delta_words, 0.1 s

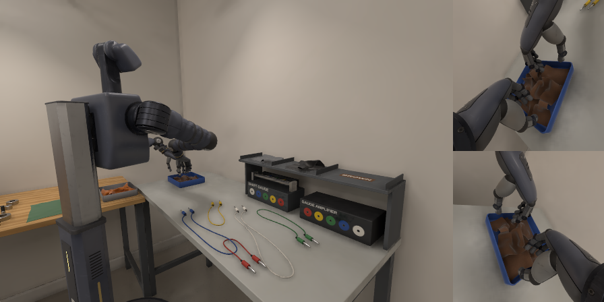R -299 344 1350, 0 100 0, 26 0 97, 42, tips 15 19 124, 21 75 125, 4 75 125, -13 76 122, -28 78 109. L -376 345 1451, 0 100 0, -100 0 -2, 32, tips 15 -23 124, 21 -70 125, 4 -70 126, -13 -71 121, -28 -73 109. Base. Camera 432, 0 15 99, 100 2 0

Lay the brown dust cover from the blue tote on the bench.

R right 1 down 1 close 1t500500500i500500500m500500500r500500500l500500500 L down 1 cw 1 open 1t500500500i500500500m500500500r500500500l500500500
